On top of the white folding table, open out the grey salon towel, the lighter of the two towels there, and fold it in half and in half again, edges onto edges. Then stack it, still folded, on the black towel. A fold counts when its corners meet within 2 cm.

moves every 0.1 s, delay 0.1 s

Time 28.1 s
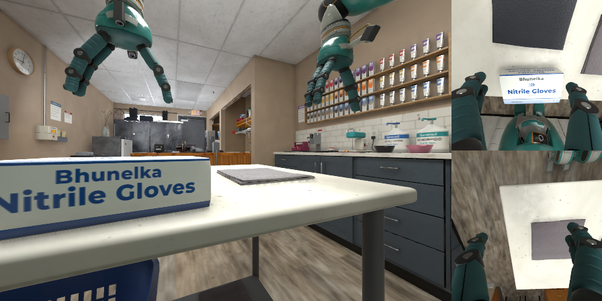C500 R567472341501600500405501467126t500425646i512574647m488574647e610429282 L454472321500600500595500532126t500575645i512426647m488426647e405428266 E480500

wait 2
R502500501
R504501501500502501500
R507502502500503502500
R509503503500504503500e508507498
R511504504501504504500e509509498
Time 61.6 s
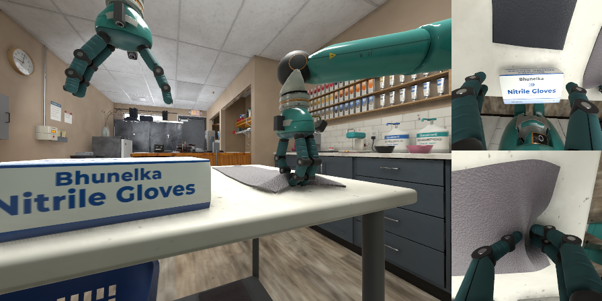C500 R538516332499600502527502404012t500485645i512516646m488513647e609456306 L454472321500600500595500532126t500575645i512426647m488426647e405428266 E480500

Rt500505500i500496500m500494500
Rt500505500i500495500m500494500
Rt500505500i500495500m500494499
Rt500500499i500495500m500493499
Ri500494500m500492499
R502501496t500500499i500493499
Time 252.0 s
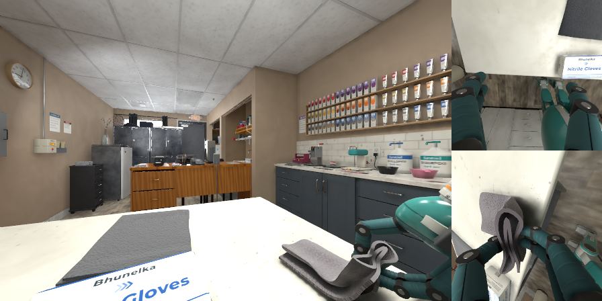C500 R561548308472589537553546429015t500463645i512496645m488495644e637464255 L393480279500600501594500534126t500575645i512426647m488426647e378447210 E480500

R493471519493500496500t500506499i500497498m500497499e485479517
R493474518495500497500t500506499i500496498
R494480514495500497500t500507499m500496498
R496485511497500498500t500508499i500496498m500495498
R497489508498500499500t500509498i500495497m500495497
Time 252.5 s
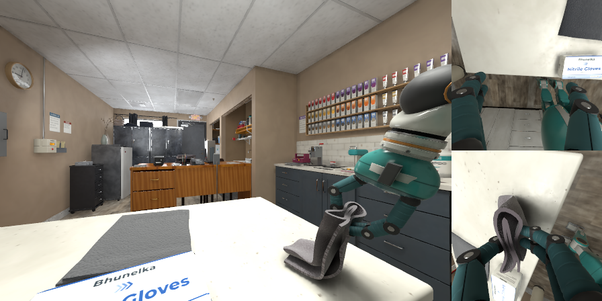C500 R558535317479594528556535425013t500465645i512495644m488495644e630454262 L393480279500600501594500534126t500575645i512426647m488426647e378447210 E480500

R499494505t500509498m500494497
R499498502t500510498i500494496m500494496
R500500500t500511498i500493496m500493496
hold
hold
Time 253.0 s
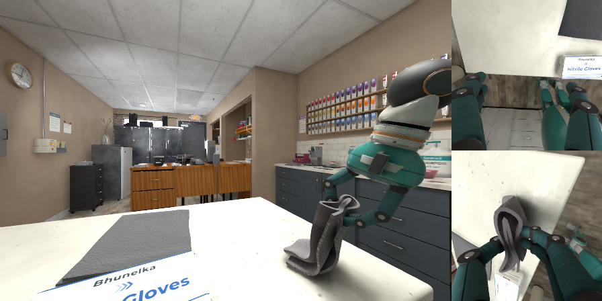C500 R558533319480594527556534425011t500467645i512495644m488495644e628451264 L393480279500600501594500534126t500575645i512426647m488426647e378447210 E480500

hold
hold
R499492505
R497482510501500501500
R495473515503500502500
R494468518503500502500
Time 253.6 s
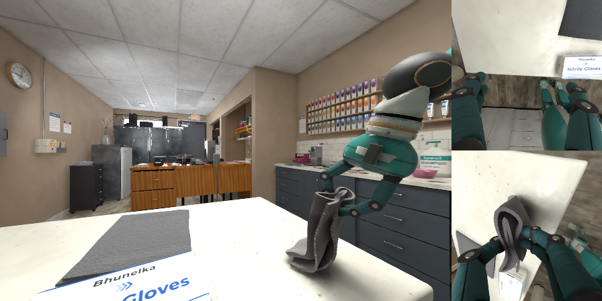C500 R557528322479594528556535425011t500467645i512495644m488495644e627451263 L393480279500600501594500534126t500575645i512426647m488426647e378447210 E480500

R494466519503500502500
R494467518503500502500
R494471516503500502500
R496477512502500502500
R497483509502500501500
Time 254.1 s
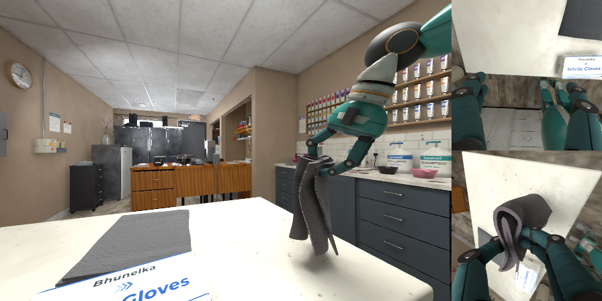C500 R553511331475591533555541427011t500467645i512495644m488494644e625446264 L393480279500600501594500534126t500575645i512426647m488426647e378447210 E480500

R498489507
R499495504501500501500
R500498501
hold
hold
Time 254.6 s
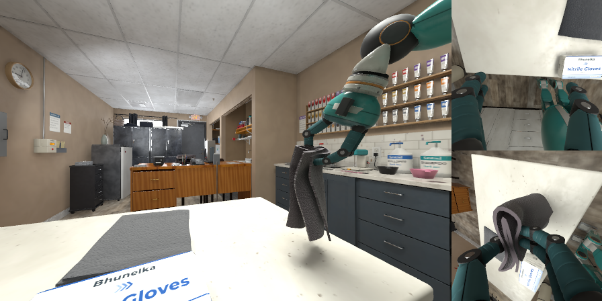C500 R553506334474590535554543428011t500467645i512494644m488494644e624445264 L393480279500600501594500534126t500575645i512426647m488426647e378447210 E480500

hold
hold
hold
hold
hold
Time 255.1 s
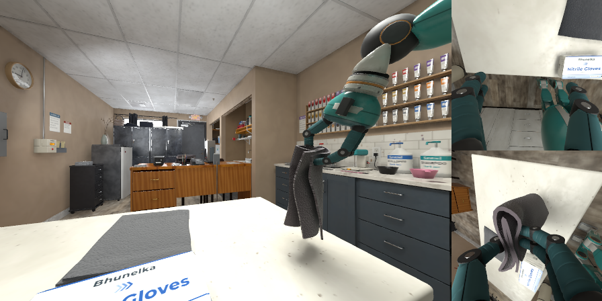C500 R553506334474590535554543428011t500467645i512494644m488494644e624445264 L393480279500600501594500534126t500575645i512426647m488426647e378447210 E480500

hold
hold
hold
hold
hold
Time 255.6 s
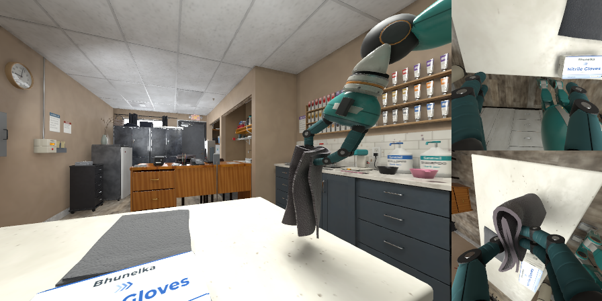C500 R553506334474590535554543428011t500467645i512494644m488494644e624445264 L393480279500600501594500534126t500575645i512426647m488426647e378447210 E480500

hold
hold
hold
hold
hold
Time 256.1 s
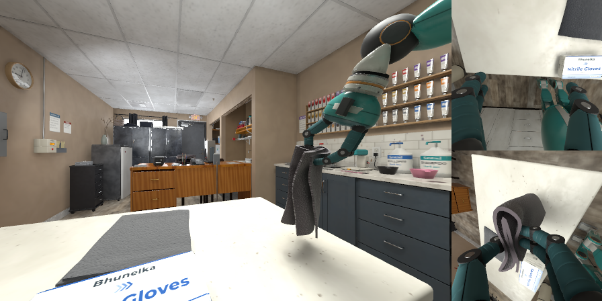C500 R553506334474590535554543428011t500467645i512494644m488494644e624445264 L393480279500600501594500534126t500575645i512426647m488426647e378447210 E480500

hold
hold
R504502502502498502500
R509503503504496504500
R514505503506495506500
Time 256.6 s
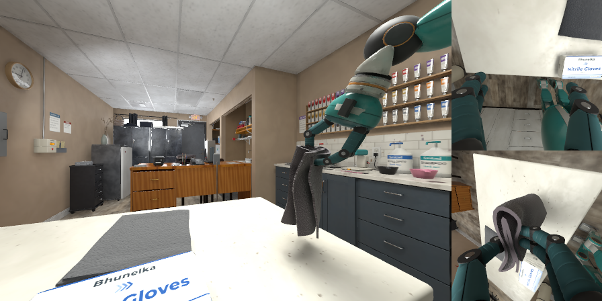C500 R554507334472589536555546430011t500466645i512494644m488494644e625446264 L393480279500600501594500534126t500575645i512426647m488426647e379447210 E480500

R517506504508494507500
R518506504509493507500
R517506505508492507500e519534483
R514505504507493506500e513525485
R512504503506495505500
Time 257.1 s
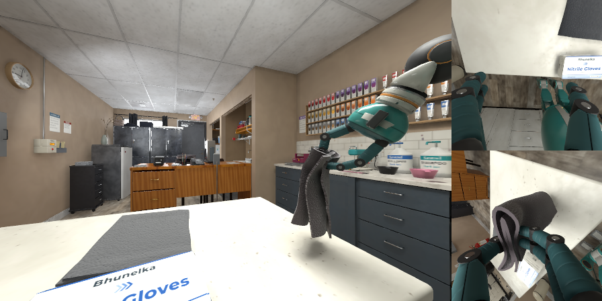C500 R562509337455578543555562445011t500466645i512494643m488494644e637464256 L393480279500600501594500534126t500575645i512426647m488426647e378447210 E480500

R508503502504497503500
R505501502503498502500
R503501501
R501501500501499501500
hold
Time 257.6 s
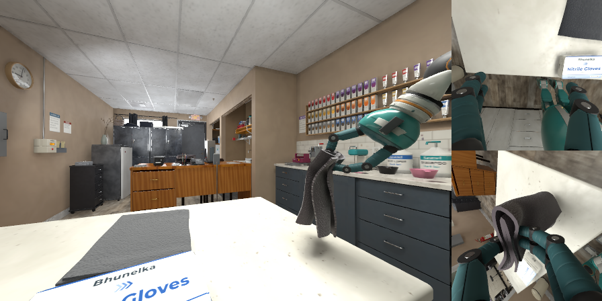C500 R565510338450574545555568451011t500466645i512494643m488494643e640471252 L393480279500600501594500534126t500575645i512426647m488426647e378446210 E480500

hold
hold
hold
Re501508501
Re501516503
